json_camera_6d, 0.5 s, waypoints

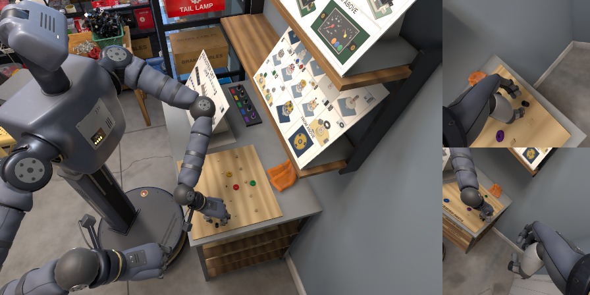R -173 294 689, 1 58 81, 93 -31 21, 11, tips 17 28 107, 17 66 108, 6 43 74, -10 40 66, -21 39 60. L -19 287 1053, 1 59 81, -100 -2 3, 28, tips 15 -26 125, 24 -68 126, 7 -68 126, -10 -40 66, -22 -39 60. Base. Camera 1082, -1 -58 -81
{"right": {"position": [-0.173, 0.294, 0.689], "rotation": [-0.372, -0.752, 0.544, 0.928, -0.307, 0.210], "gripper": 0.011, "thumb": [0.017, 0.028, 0.107], "index": [0.017, 0.066, 0.108], "middle": [0.006, 0.043, 0.074], "ring": [-0.010, 0.040, 0.066], "little": [-0.021, 0.039, 0.060]}, "left": {"position": [-0.019, 0.287, 1.053], "rotation": [-0.036, 0.810, -0.585, -0.999, -0.024, 0.028], "gripper": 0.028, "thumb": [0.015, -0.026, 0.125], "index": [0.024, -0.068, 0.126], "middle": [0.007, -0.068, 0.126], "ring": [-0.010, -0.040, 0.066], "little": [-0.022, -0.039, 0.060]}, "base": [0.000, 0.000, 0.000]}

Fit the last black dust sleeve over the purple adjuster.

{"right": {"position": [-0.173, 0.295, 0.689], "rotation": [-0.372, -0.753, 0.543, 0.928, -0.307, 0.210], "gripper": 0.012, "thumb": [0.017, 0.028, 0.107], "index": [0.017, 0.066, 0.108], "middle": [0.006, 0.043, 0.073], "ring": [-0.010, 0.040, 0.066], "little": [-0.021, 0.039, 0.059]}, "left": {"position": [-0.017, 0.305, 1.078], "rotation": [-0.035, 0.809, -0.586, -0.999, -0.024, 0.027], "gripper": 0.027, "thumb": [0.015, -0.026, 0.125], "index": [0.024, -0.068, 0.126], "middle": [0.007, -0.068, 0.126], "ring": [-0.010, -0.040, 0.065], "little": [-0.021, -0.039, 0.060]}, "base": [0.000, 0.000, 0.000]}
